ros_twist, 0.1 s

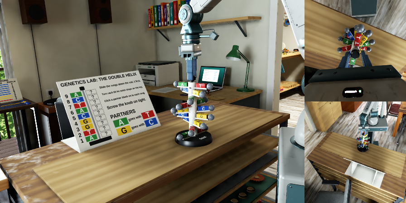R 478 -158 266, 1 0 -100, -2 100 0, 36. Camera 182 803 401, 43 -88 -22, -90 -43 -6

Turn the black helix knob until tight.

twist: {linear: {x: 0.000, y: -0.001, z: 0.004}, angular: {x: 0.00, y: 0.00, z: 2.15}}
gripper: {position: 0.036}
